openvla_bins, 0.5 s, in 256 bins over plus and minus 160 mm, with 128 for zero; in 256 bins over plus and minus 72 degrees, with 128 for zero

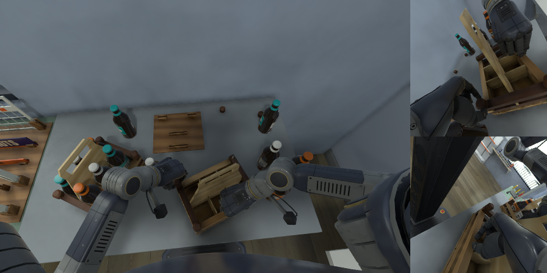R 86 236 657, -6 42 91, -89 39 -23, 0, tips 15 36 124, 16 57 126, 6 44 74, -9 40 67, -21 39 59. L -94 153 674, 1 49 87, -75 57 -32, 13, tips 17 -27 124, 15 -65 125, 7 -45 70, -10 -42 62, -22 -40 56. Base. Head -6 60. Camera 774, 0 -50 -87

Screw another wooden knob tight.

128 128 128 128 128 128 5 128 128 128 128 128 128 128 128 128 128 128 128 128 128 128 128 128 128 128 128 128 0 122 126 127 134 130 127 128 128 128 128 128 128 128 128 128 128 128 128 128 128
